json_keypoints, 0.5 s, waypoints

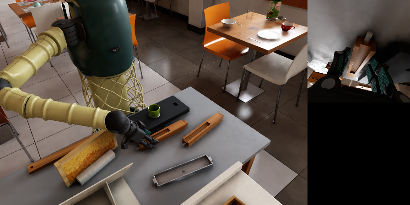R 741 -102 32, -2 57 -82, -100 -3 0, 54. Base. Camera 1356 -397 810, -68 37 -64, 51 86 -5
{"arm": {"points": [743.5, -170.8, 130.0, 778.7, -100.8, 31.7, 704.2, -103.2, 31.7]}, "base": [0.0, 0.0, 0.000]}

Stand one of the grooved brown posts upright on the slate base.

{"arm": {"points": [743.5, -171.0, 135.1, 761.6, -101.7, 36.8, 721.2, -103.0, 36.8]}, "base": [0.2, 0.0, 0.000]}
